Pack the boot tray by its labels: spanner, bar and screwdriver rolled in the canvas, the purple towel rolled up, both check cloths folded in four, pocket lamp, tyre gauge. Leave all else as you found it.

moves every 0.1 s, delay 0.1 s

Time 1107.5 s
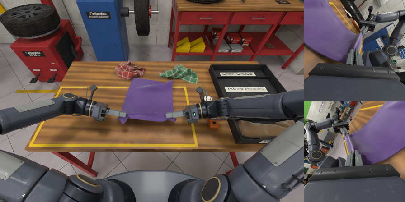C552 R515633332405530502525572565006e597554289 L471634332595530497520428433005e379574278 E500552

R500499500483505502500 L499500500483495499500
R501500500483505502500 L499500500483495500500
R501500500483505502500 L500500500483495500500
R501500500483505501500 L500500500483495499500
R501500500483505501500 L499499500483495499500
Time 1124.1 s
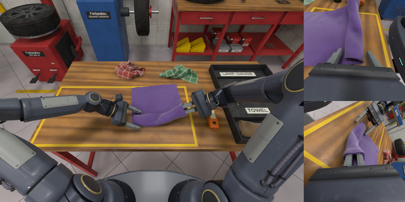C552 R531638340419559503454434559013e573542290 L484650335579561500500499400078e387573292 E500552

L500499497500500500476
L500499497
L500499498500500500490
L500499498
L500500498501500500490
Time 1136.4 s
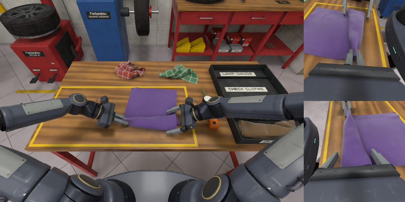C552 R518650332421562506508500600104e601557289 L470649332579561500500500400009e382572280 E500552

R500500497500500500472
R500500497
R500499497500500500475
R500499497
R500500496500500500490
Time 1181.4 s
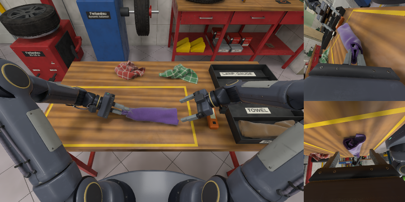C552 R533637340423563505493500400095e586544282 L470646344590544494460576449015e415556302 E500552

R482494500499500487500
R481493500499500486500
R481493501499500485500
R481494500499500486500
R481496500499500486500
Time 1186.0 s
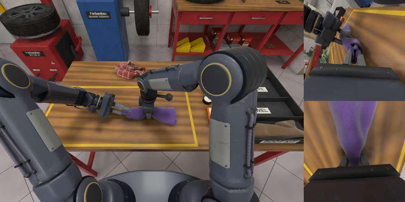C552 R496653345500600500493500400025e536545299 L470646344590544494460576449015e415556302 E500552

R501499501500500500490
R501500501500500500490
R501500501500500500490
R501500500501500500490
R501500500501500500491
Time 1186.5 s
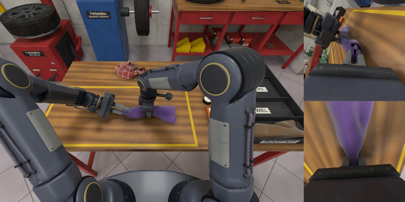C552 R496653346500600500493500400019e536546300 L471646344590544494460576449015e415556302 E500552

R501500499500500500491
R501500499500500500491
hold
L500499499500500500514
L500499499500500500512
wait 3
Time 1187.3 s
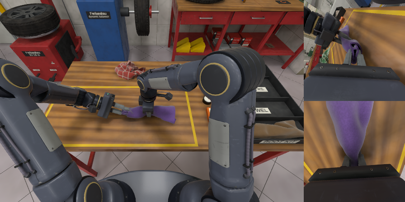C552 R496653346500600500493500400018e536546300 L470646344590543494460577450022e415556302 E500552

hold
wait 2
L496499499502501501500
L490497499503502502500
L485495500505502502500
L482494500506503502505
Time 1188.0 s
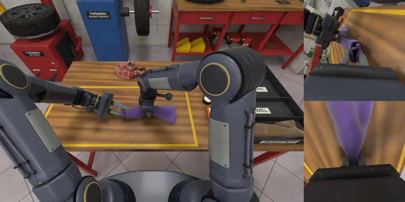C552 R496653346500600500493500400018e536546299 L467645344589545494458577453027e415555301 E500552

L481493500507504503500
L482492501508505505500
L484491501508505506500
L485490501509505507506
L486490500508505507500
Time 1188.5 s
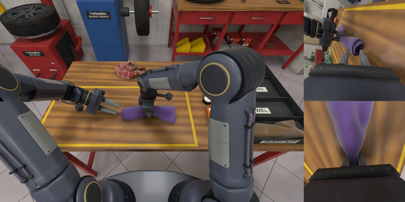C552 R496653346500600500493500400018e536546299 L457641345584553494448579468034e414552297 E500552

L489491500507504506500
L492492500505503505500
L495494500503502504500
L498497500
L500499500501501500504
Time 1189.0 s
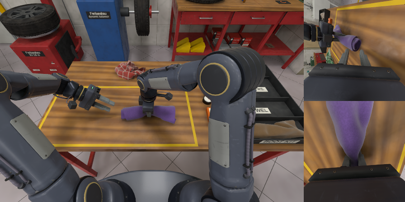C552 R496653346500600500493500400018e536546300 L452637346579562495439576479034e415548291 E500552

hold
L501499499500500500500
hold
hold
hold
R501493500
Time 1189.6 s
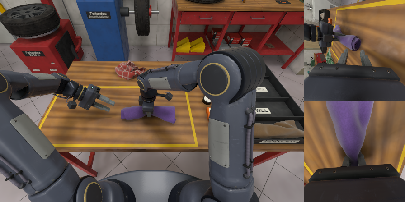C552 R496653346500600500493500400018e536546300 L452637346579562495439576480038e415548291 E500552

R501485500
R502478500 L501499499500500500503
R503474499e510493492
R505473499e511493492
R507475500e510493492
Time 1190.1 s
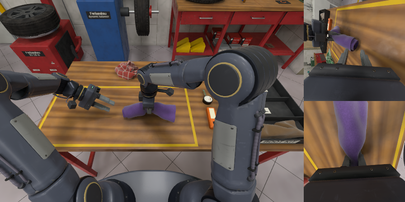C552 R496644346500600500493500400018e540543296 L452637346579561495439576480038e415548291 E500552

R510477501e510494493 L501499499500500500503
R514480502e511495493 L501500499500500500494
R518481503500499500500e513496493
R521482503
R522484503501499500500 L501498499500500500505
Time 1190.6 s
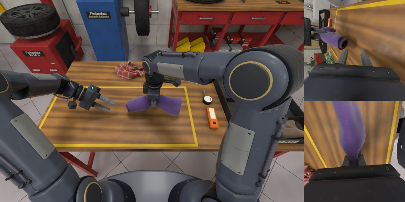C552 R503633348500600500494500400018e546540292 L452637346579561494439577479040e415548292 E500552

R523485503
R523485503500499499500
R523485503 L500500499
R521487502500499500500
R519489502
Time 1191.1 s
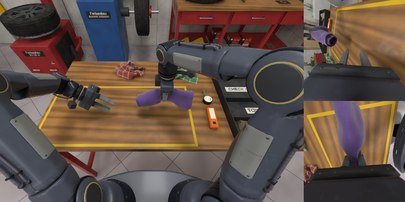C552 R515624350500600500495500400018e553537287 L452637346579561494439577479035e415548292 E500552

R515491502500499500500 L501499499
R510493502
R505496501501499500500
R502498499
hold
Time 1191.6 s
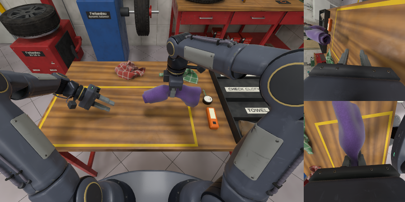C552 R521620351500600500496500400018e557537285 L452637346579561494439577479035e415548292 E500552

hold
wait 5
R502499499
R509499500
R518498501500499500500
R527497501
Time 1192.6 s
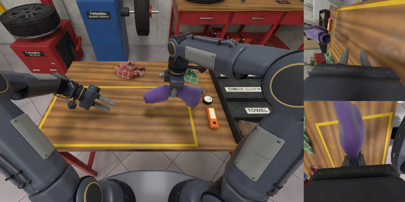C552 R523620351500600500497500400018e558537285 L452637346579561494439577479035e415548292 E500552

R534498502
R536498502
R536497501500499500500
R536496501
R536496501501498499500
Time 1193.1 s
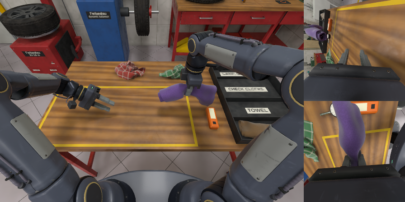C552 R540619353500600500498500400018e564536282 L452637346579561494439577479035e415548292 E500552

R536497501
R535496501
R536496501500499500500
R536496501
R536497500
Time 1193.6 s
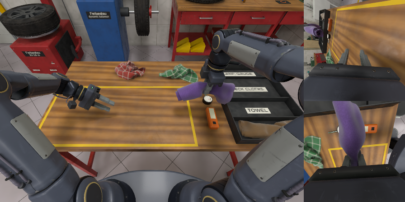C552 R560617354500600500499500400018e570536279 L452637346579561494439577479035e415548292 E500552

R537498499500499500500
R536499499
R536499499
R536499499
R537499499
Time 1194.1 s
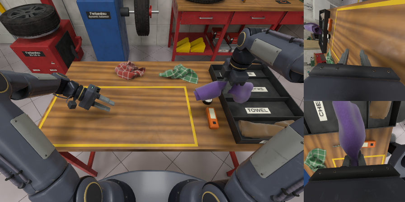C552 R580616354500600500500500400018e574537278 L452637346579561494439576479035e415548292 E500552

R537499499
R536500499
R536500499
R534500500
R533501500
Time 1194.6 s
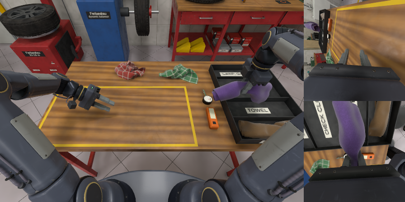C552 R600617354500600500500500400018e578540281 L452637346579561494439576479035e415548292 E500552

R535501499
R536501499
R535502500
R534501500
R533501499
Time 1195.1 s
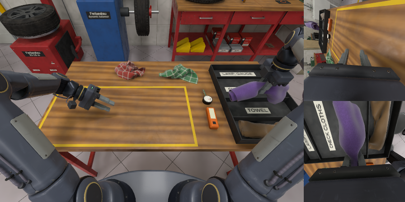C552 R620618354500600500500500400018e583545287 L452637346579561494439576479035e415548292 E500552

R528506499
R524511500
R517519500
R511526499
R504531498
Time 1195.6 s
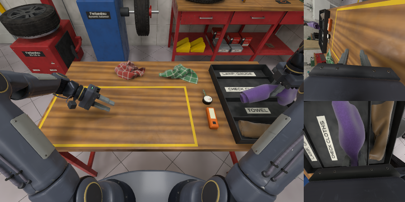C552 R634622355500600500500500400018e588551293 L452637346579561494439576479035e415548291 E500552

R501533498
R500534496
R499533496
R499531495
R499526495
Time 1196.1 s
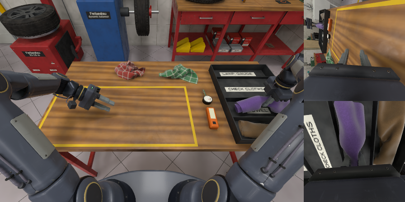C552 R635642354500600500500500400018e591555296 L452637346579561494439576479035e415548291 E500552

R499520496
R499512498
R499506498
R500501499
R500500499
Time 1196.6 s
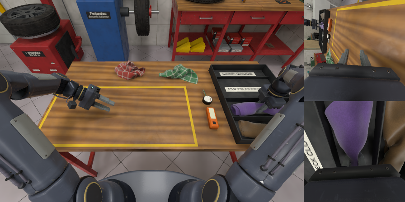C552 R635652352500600500500500400018e592557297 L452637346579561494439576479035e415548292 E500552

hold
R500500499500500500515
R500500499500500500513
R500499499500499500526
R500498499
R500496499500500500524
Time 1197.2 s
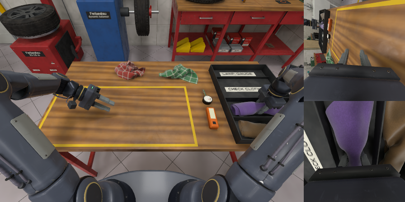C552 R635652352500600500500500400033e592557297 L452637346579561494439576479035e415548292 E500552

R500496499
R500497500501500500523
R500497500
R499495499500500500500
R499489499
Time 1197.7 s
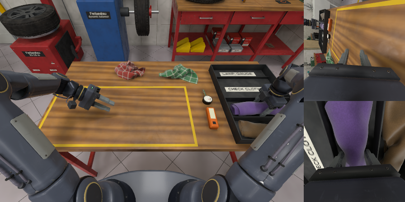C552 R636651352500600500500500400070e592557297 L452637346579561494439576479035e415548292 E500552

R500480499
R499472499
R497466500500500500503
R493464501500498500500
R487468501500495500495
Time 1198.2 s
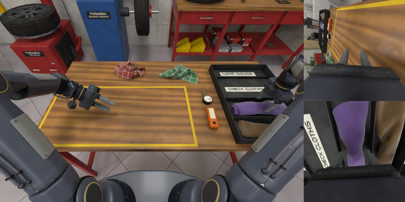C552 R635638352500600500500500400070e590553294 L452637345579561494439576479035e415548291 E500552

R481470503500493500500
R476471504500491500493
R473471504500491500500
R474471504500491500488
R477474504500492500500
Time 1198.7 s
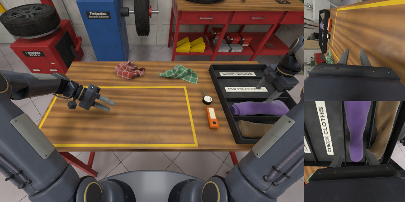C552 R624622354500600501514501401063e585546288 L452637346579561494439576479035e415548292 E500552

R479479503500493500500
R484484502500495500500
R490489501499496500500
hold
R498499499500499501503
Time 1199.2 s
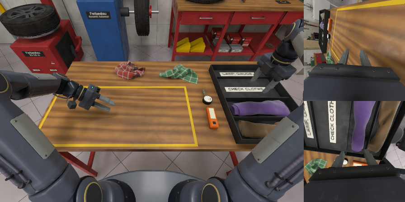C552 R615612356501600500525500403061e581543286 L452637346579561494439576479035e415548292 E500552

hold
R500499499
hold
R500500499500501500503
R500500499500501500503
R500499499500500500503
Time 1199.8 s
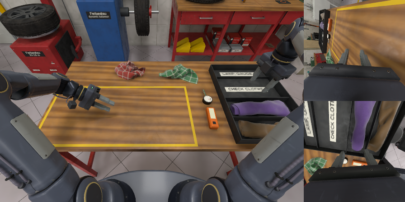C552 R614611356500600500526500403062e581543286 L452637346579561494439576479035e415548292 E500552

R500499499500500500496
hold
hold
R495500503500499499505 L499498499504502499504
R490501507500499499506 L498497499507504498500
R485501511500499500500 L497496499510506497500
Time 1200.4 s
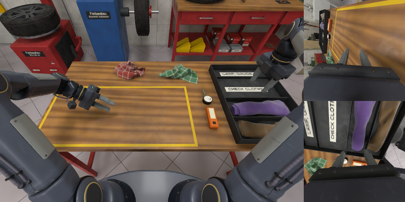C552 R614612357500600500526500404059e581543286 L452637346579561495439577482035e414548291 E500552

R483501514 L496495498512508496505
R482502515501498500500 L496494498513508496500
R481503515501498500497 L496495499514508496500
R481501515500499500507 L497495499514509495500
R481501515500499500500 L497495498513509495505
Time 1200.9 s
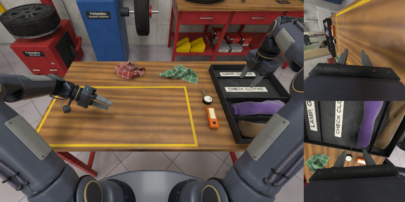C552 R605613365500600500529500404054e579545291 L450635345582557497444582508040e412548290 E500552

R483502515500498500500 L497494498513508496500
R483502514500498500496 L497493498513508496500
R484502514e498507512 L497494498513508496500
R484503514501499500494 L496495498513508495504
R484503515501498500504 L497495499513509495500
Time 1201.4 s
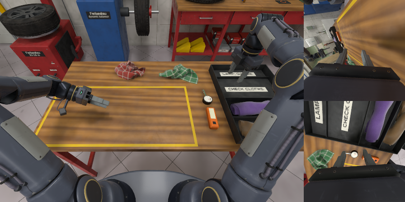C552 R595614373500600500531500405054e576548298 L448632345586551497454581538045e409550289 E500552

R483503515500498501507 L497495499513509496500
R484505514 L498495498513508496500
R485506514500499500500 L499495497513507496503
R485507514501498500500 L500494497514506496500
R485509513501498500497 L500494498515505496500
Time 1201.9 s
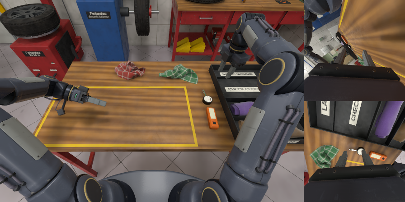C552 R587617381500600500533500406045e573552305 L447629344589545495467572561052e406552289 E500552

R487510513500498500507 L501495498515505496500
R488512513 L502495498515504496503
R489514512500499500500 L502495499515504496500
R489514511501498500500 L501495498515504496500
R488515512 L501495498515505496500
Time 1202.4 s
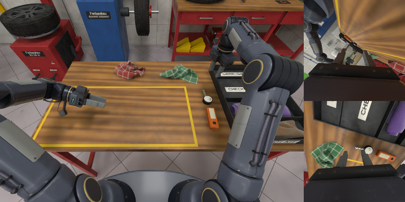C552 R579623389500600500536500407042e569558312 L447627343592539498479554582055e404552287 E500552

R487515512500498500496 L502494498516505496500
R488515511500498500500 L502494499515504496500
R489515511500498500495 L502494498515504495504
R489514511 L502494498515504496500e492505498
R488514512501499500500 L502494499515504496505
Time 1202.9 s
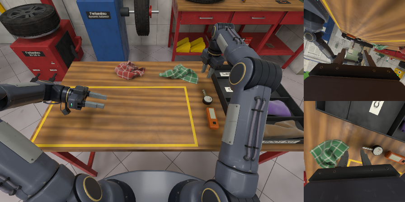C552 R572632397500600500540500408037e566565319 L448624343595531501491526596055e402553285 E500552

R490513511501498500500 L501495498513504496500
R492512509 L501496498511504497500
R493510506 L502496499509503498500
R495506504500499500503 L502497499506502498500
R498502502 L501499499503501499500
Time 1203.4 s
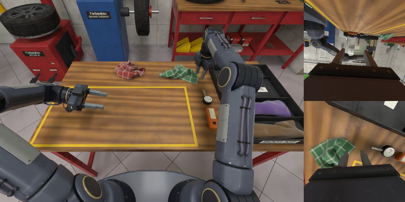C552 R566640402500600500542500409037e563573324 L449622343597525501499503600060e399554284 E500552

hold
R500499499
R500499499501500500496
hold
hold
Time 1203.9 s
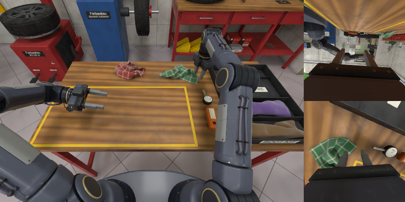C552 R566640403500600500543500410040e562574325 L449621343597524501499500600060e399555285 E500552

hold
R500504499
R500508500500500500497
R501512501500500500507
R501515502
